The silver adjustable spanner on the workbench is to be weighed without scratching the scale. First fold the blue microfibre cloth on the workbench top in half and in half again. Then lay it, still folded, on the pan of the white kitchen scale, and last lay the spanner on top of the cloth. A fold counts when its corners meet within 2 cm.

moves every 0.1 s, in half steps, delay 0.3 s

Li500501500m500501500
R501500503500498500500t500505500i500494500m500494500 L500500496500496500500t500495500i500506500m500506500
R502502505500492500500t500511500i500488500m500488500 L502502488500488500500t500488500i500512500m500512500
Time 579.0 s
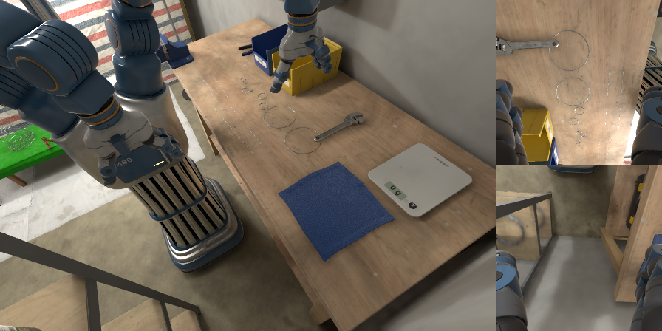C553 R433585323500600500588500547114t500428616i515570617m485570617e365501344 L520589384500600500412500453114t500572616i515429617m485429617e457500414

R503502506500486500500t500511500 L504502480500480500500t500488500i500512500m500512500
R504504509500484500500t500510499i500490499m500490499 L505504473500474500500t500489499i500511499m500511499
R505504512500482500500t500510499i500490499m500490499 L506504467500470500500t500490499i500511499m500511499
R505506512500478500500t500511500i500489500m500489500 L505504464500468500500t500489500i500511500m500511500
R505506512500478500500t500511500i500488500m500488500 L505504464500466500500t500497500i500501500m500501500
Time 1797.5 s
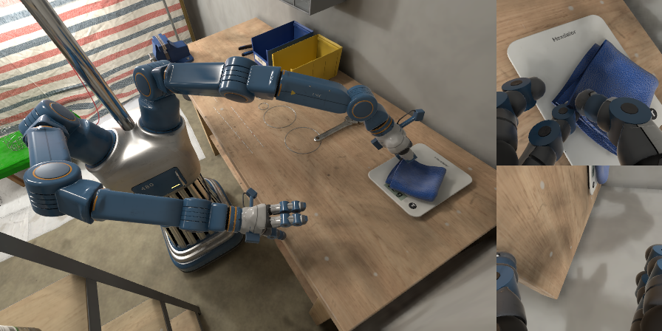C553 R504638306595532496532405499114t500429616i515571617m485570617e380595318 L591642355567570474495470405012t500510613i515460618m484492619e481590388

Lt500509502
Lt500510502m500501500
Lt500510502
Lt500510502
Lt500510501m500498501
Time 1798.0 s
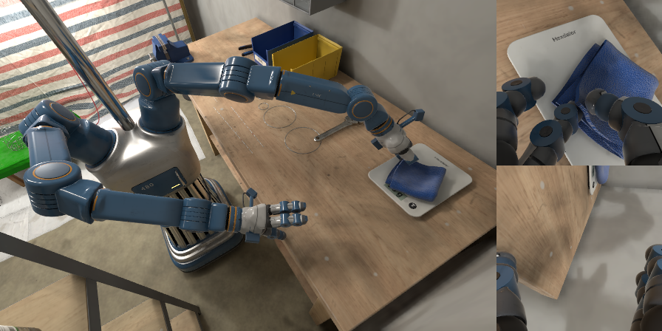C553 R504638306595532496532405499114t500429616i515571617m485570617e380595318 L591642355567570474495470405020t500520614i515460618m485494618e481590388

Lm500497502
L499500502t500505500
L497500505
L498500508
L499500511
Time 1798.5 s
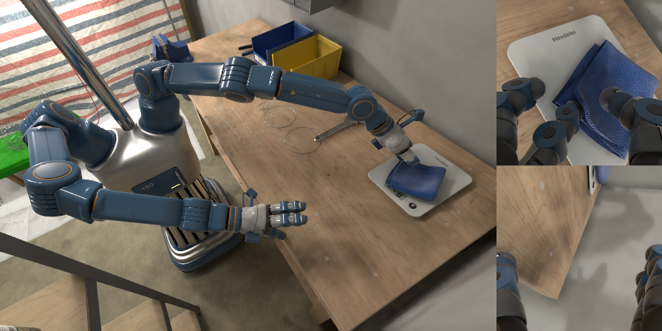C553 R504638306595532496532405499114t500429616i515571617m485570617e380595318 L591642355567570474495470405034t500533616i515460618m485493619e481590388

L501502512
L499502511
L499502511
L497500510
L498500512
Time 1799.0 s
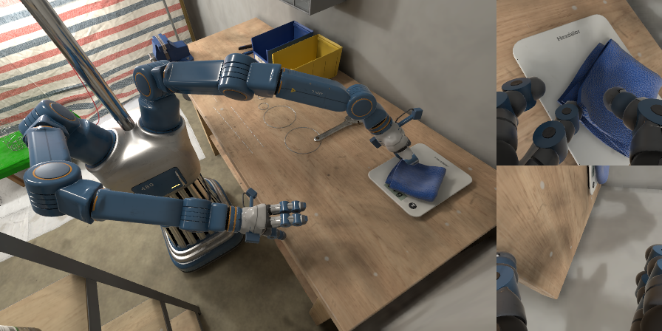C553 R504638306595532496532405499114t500429616i515571617m485570617e380595318 L591642357567570474495470405035t500534616i515460618m485493619e481588389

L496500512
L496502512
L497500510
L496498512
L496498512
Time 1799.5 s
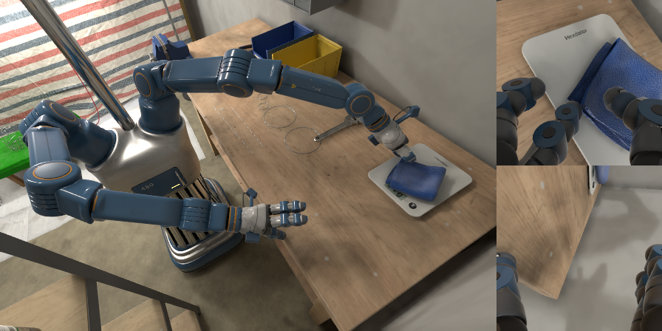C553 R504638306595532496532405499114t500429616i515571617m485570617e380595318 L591643360567570474495470405035t500534616i515460618m485492619e481585390

L496500512
L497500510
L497500510
hold
hold
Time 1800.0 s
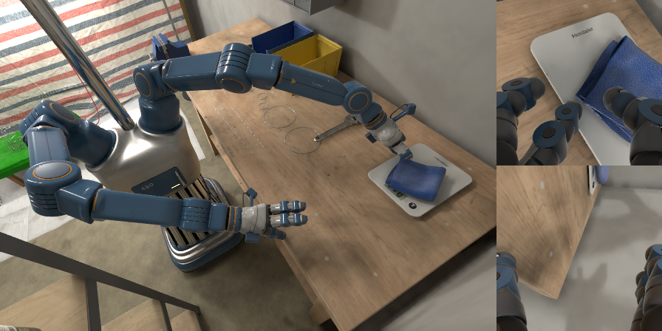C553 R504638306595532496532405499114t500429616i515571617m485570617e380595318 L590643363567570474495470405035t500534616i515460618m485492619e481583391

hold
L490500497
L480500492
L475500487
L477502488
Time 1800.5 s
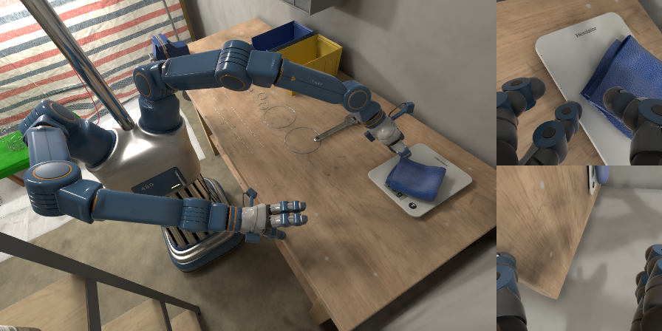C553 R504638306595532496532405499114t500429616i515571617m485570617e380595318 L589643363567570474495470405035t500534616i515460618m485492620e480581391

L478504491
L480500492
hold
L496500498
hold
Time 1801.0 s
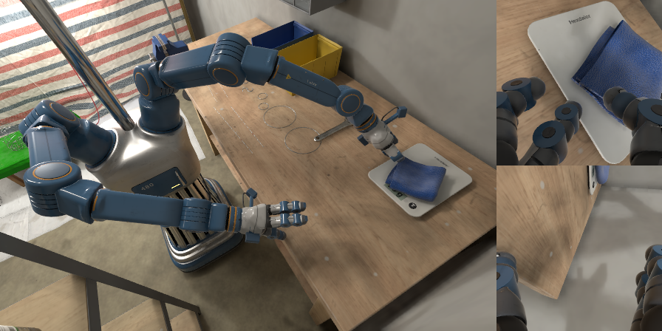C553 R504638306595532496532405499114t500429616i515571617m485570617e380595318 L583644360567570474495470405036t500534616i515460618m485492620e477575389

hold
L485482508500498500500t500497500i500503500m500494502
L472466515498496499500t500495500i500509500m500483498
L469462515487492502500i500512500m500482498
L473470513478486507500t500495500i500512500m500485497
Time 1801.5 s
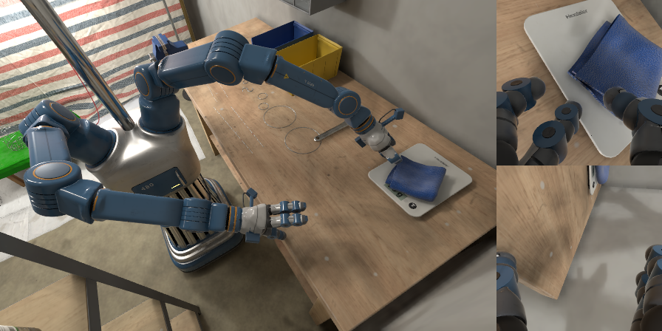C553 R504638306595532496532405499114t500429616i515571617m485570617e380595318 L582644360567570474495470405035t500534616i515460618m485492620e476573389

L484480509474480507500t500499500i500500499m500490498
L490484506472478506500t500497500i500506499m500494499
L492488507471480507500i500504500
L492488507469480507500m500498500
L493490505469480507500
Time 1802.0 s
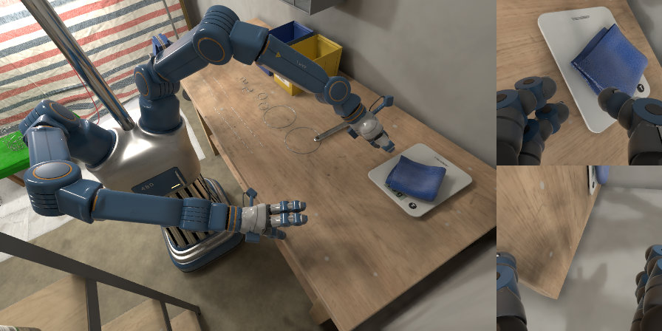C553 R504638306595532496532405499114t500429616i515571617m485570617e380595318 L576636363568568472508455411033t500529616i515470617m485477617e473561396

L493490505472480506500
L493490505472480506500
L493490505471480507500
L493488505471480507500
L494488503470480505500
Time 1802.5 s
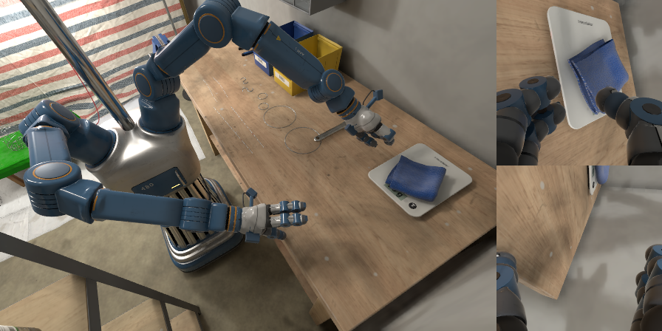C553 R504638306595532496532405499114t500429616i515571617m485570617e380595318 L573633364570563467527434430030t500527616i515474618m485475617e475558409

L494488503469480507500
L496488503469480507500
L496490500471480507500
L497494501471480507500
L497496501470482509500
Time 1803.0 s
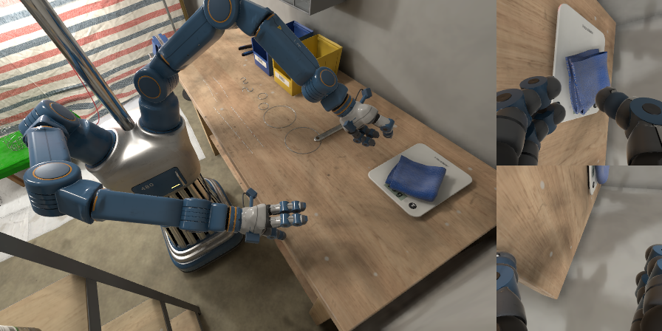C553 R504638306595532496532405499114t500429616i515571617m485570617e380595318 L572630366573558464543420458029t500527616i515474618m485475617e478560425

L501498503470482509500
L504498502470482509500
L504502502469482511500
L504504500469484511500
L506504501470484509500
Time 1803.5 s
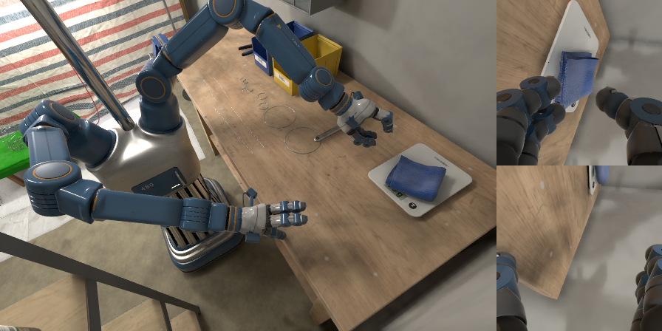C553 R504638306595532496532405499114t500429616i515571617m485570617e380595318 L572629366575554463554417490029t500527616i515474618m485475617e480563433

L506504501472482510500
L506504501471482512500
L507504499469484511500
L506504501469484511500
L506504501469484511500
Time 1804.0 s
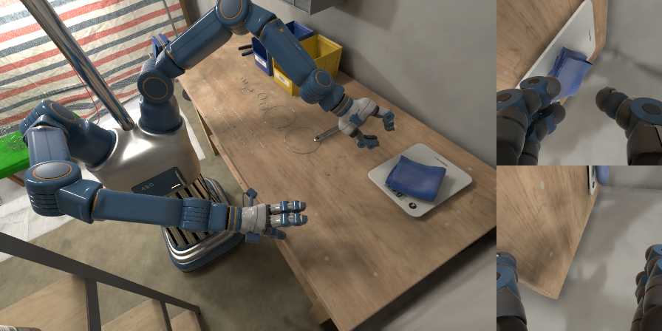C553 R504638306595532496532405499114t500429616i515571617m485570617e380595318 L573630366576551461562425522029t500527616i515474618m485475617e483570438

L507504499471484512500
L506504501471482512500
L506504501469482511500
L506504501469484511500
L506504501472484510500
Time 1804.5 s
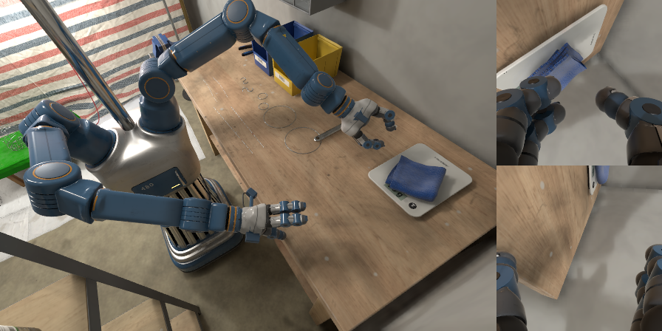C553 R504638306595532496532405499114t500429616i515571617m485570617e380595318 L575632366577548459564442551029t500527616i515474618m485475617e485578442

L506504501472482510500e508542515
L507504499469482511500
L506506501469484511500
L504506500470484509500
L505506498472484510500
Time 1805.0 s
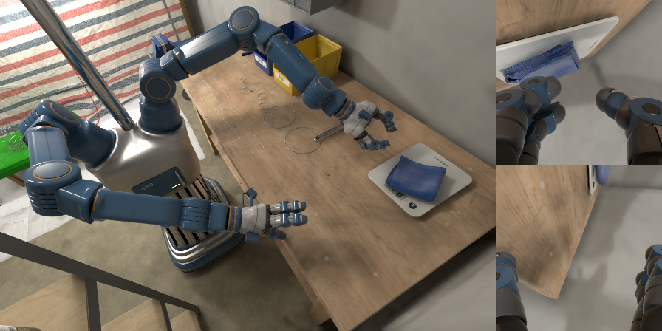C553 R504638306595532496532405499114t500429616i515571617m485570617e380595318 L577633366579545459558467575029t500527616i515474618m485475617e487588447

L506510501472484510500
L504522500477486508500
L504534502483490507500
L501538498
L500534500
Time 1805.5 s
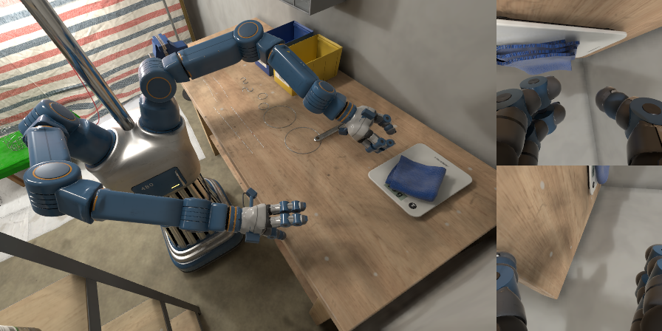C553 R504638306595532496532405499114t500429616i515571617m485570617e380595318 L579636366581542459547494588029t500527616i515474618m485475617e488599448

L498520499
hold
hold
hold
L505500503500506500500
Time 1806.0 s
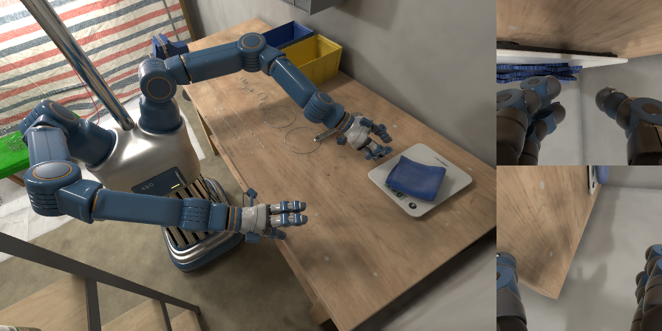C553 R504638306595532496532405499114t500429616i515571617m485570617e380595318 L579644366582541459545500590029t500527616i515474618m485475617e488605448

L511500506500514500500
L515500510500524500500
L517502511500530500500
L519504512500532500500
L520502513500532500500
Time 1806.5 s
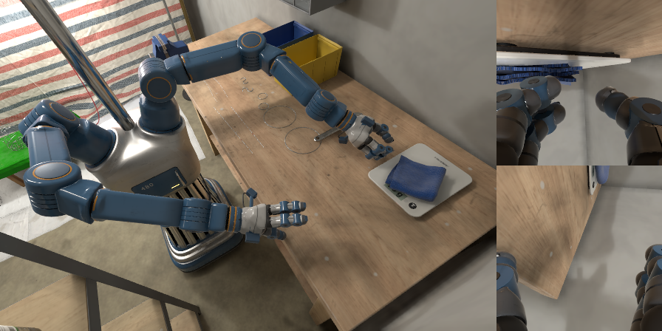C553 R504638306595532496532405499114t500429616i515571617m485570617e380595318 L581644367577541451553500585029t500527616i515474618m485475617e488602448

L522496514498532499500
L519492512498528499500
L511496508500522500500
L506502505502516501500
L503502504
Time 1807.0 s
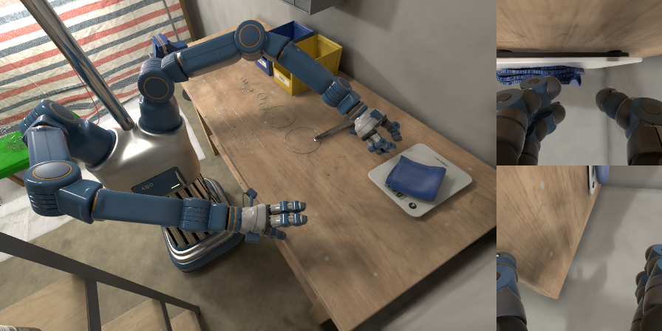C553 R504638306595532496532405499114t500429616i515571617m485570617e380595318 L587644370560540431575500566029t500527616i515474618m485475617e490591437

L501500503500502500500
L499500502
hold
hold
hold
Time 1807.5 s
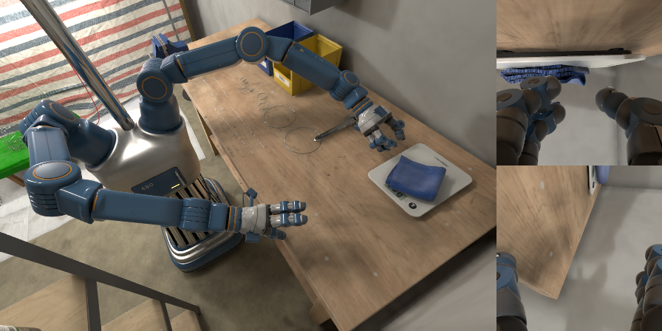C553 R504638306595532496532405499114t500429616i515571617m485570617e380595318 L588644371555541427580500560029t500527616i515474618m485475617e490592434

L500476500
L498454499503502499500
L491450500511504492500
L485460499522506484500
L483474498528508481500
L481486497528510481500
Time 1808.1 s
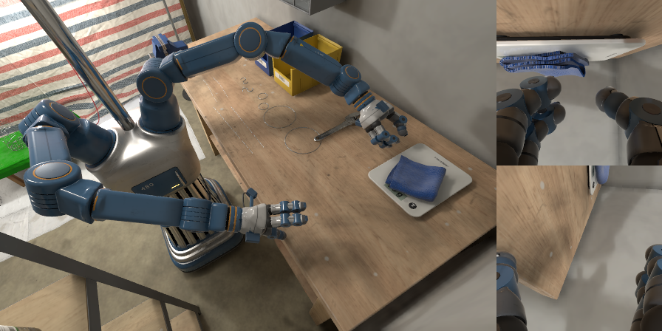C553 R504638306595532496532405499114t500429616i515571617m485570617e380595318 L587637371555542428581496559029t500527616i515474618m485475617e489586434

L480492496528510481500
L481492497529510479500
L481492497529510479500
L481494497528508481500
L481494497528508481500
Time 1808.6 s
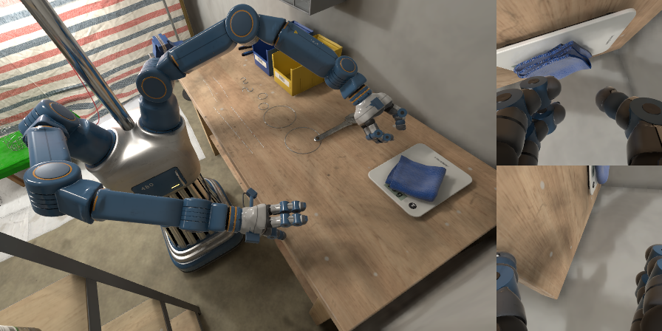C553 R504638306595532496532405499114t500429616i515571617m485570617e380595318 L582633370558550435582466546029t500527616i515474618m485475617e486575434

L481494497531508480500
L481494497531508480500
L480494496528510481500
L480494499528510481500
L481494497529508479500
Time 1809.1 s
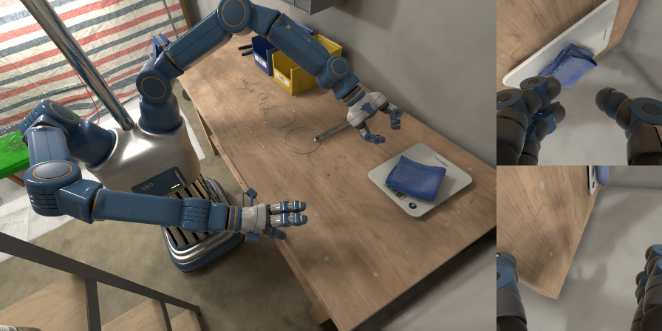C553 R504638306595532496532405499114t500429616i515571617m485570617e380595318 L577631369563555445576441527029t500527616i515474618m485475617e482567432

L481494497529508479500
L480496499528508481500
L483494498528510481500e487480486
L488496498530510482500e491484484
L492498498530510482500e492486477
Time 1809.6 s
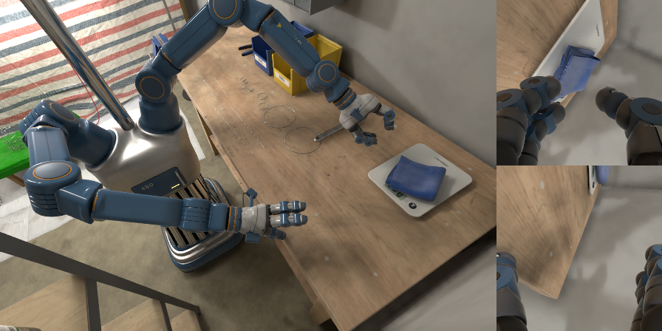C553 R504638306595532496532405499114t500429616i515571617m485570617e380595318 L572630368569556455564423502029t500527616i515474618m485475617e479560430

L496500498529510484500e492488473
L504500497531512485500
L510500498531514485500
L516502499530514486500
L522506500531514489500
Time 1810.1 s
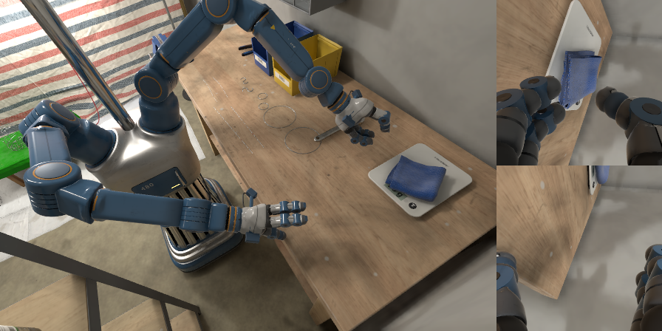C553 R504638306595532496532405499114t500429616i515571617m485570617e380595318 L571630367574556463549417473029t500527616i515474618m485475617e476557423

L527506501530516491500
L530508500530516491500
L533506502532516490500
L532506499532516490500
L532506499530516491500
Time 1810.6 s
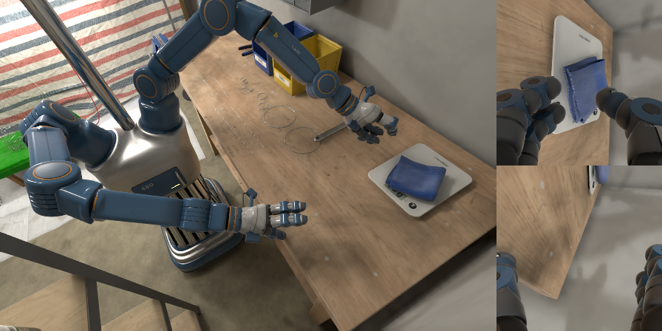C553 R504638306595532496532405499114t500429616i515571617m485570617e380595318 L577631367575558468534425444029t500527616i515474618m485475617e477559413

L533508502530516491500
L532508503530516491500
L531506501530516491500e506536463
L530506500530516491500
L526506498527514492500
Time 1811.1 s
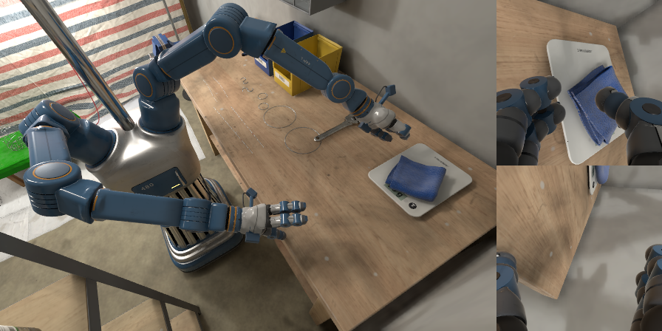C553 R504638306595532496532405499114t500429616i515571617m485570617e380595318 L586633367576560474517443420029t500527616i515474618m485475617e478567401

L520504501520510492500
L513502500514508496500
L508500502
hold
L499500502
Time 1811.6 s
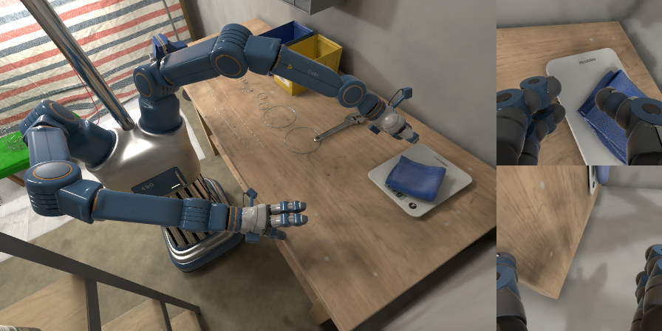C553 R504638306595532496532405499114t500429616i515571617m485570617e380595318 L593635367577560477504461408029t500527616i515474618m485475617e480575395

hold
Lt500510500i500494499m500506500
Lt500512501
Lt500512501i500493500
L500498500501500498500t500512501i500492501m500504500
Lt500512500i500491501
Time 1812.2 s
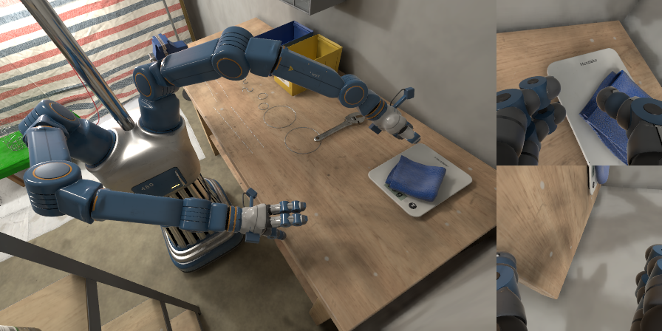C553 R504638306595532496532405499114t500429616i515571617m485570617e380595318 L593635367577560478503461408035t500533616i515472617m485478618e480576395

Lt500511499i500492500
L499500502i500494500
hold
hold
hold
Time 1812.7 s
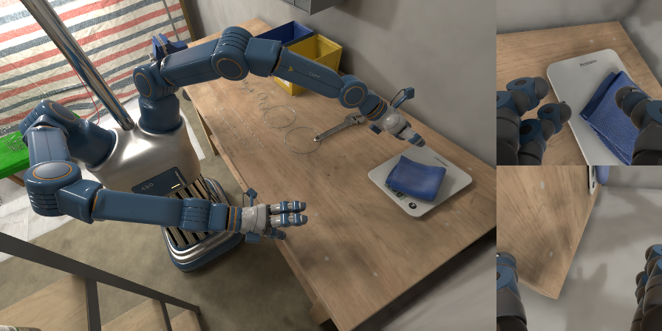C553 R504638306595532496532405499114t500429616i515571617m485570617e380595318 L593635367577560478503462408054t500548616i515462618m485481618e480576395

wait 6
L503512495
L507524488
L507532486
L507530486
L508528489
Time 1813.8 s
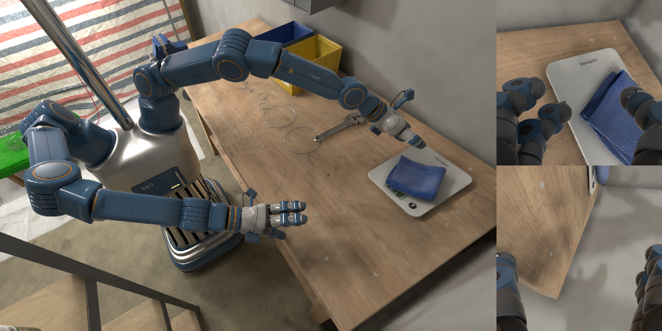C553 R504638306595532496532405499114t500429616i515571617m485570617e380595318 L594637366577560478503462408056t500550616i515460618m485481618e481579394

L507524488497500501500
L504514493
L501504498500500500500
hold
hold
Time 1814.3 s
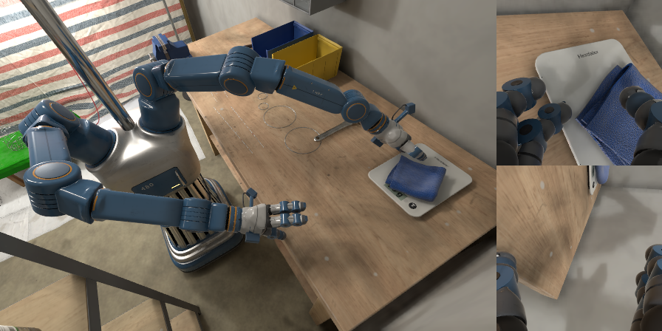C553 R504638306595532496532405499114t500429616i515571617m485570617e380595318 L596645362577560477503461408056t500550616i515460618m485482618e483587392

L500502500
L501506498
L499508497
L497506496
L498502495
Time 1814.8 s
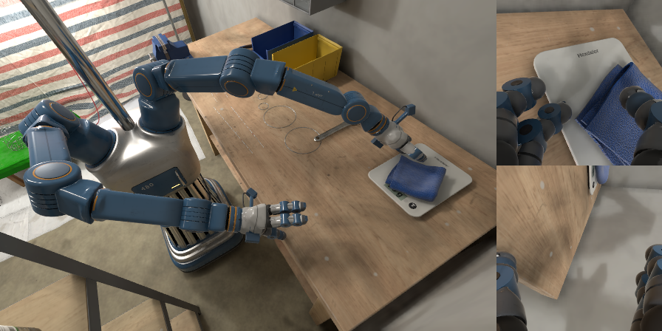C553 R504638306595532496532405499114t500429616i515571617m485570617e380595318 L596645362577560477503461408056t500550616i515460618m485482618e483588392

L498500495
L497498492
L497496492
L498494495
L499492497
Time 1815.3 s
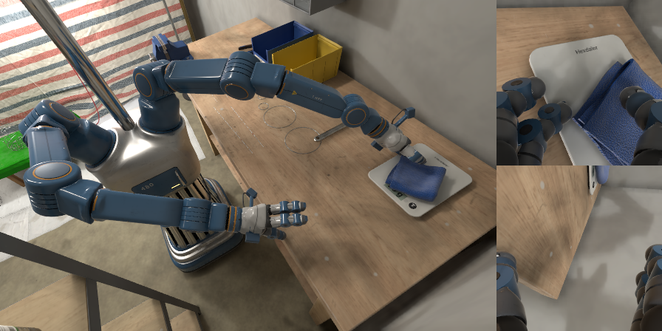C553 R504638306595532496532405499114t500429616i515571617m485570617e380595318 L595646360577560477503461408056t500550616i515460618m485482618e482590391

L499492497
L498492495
L499494497
hold
hold
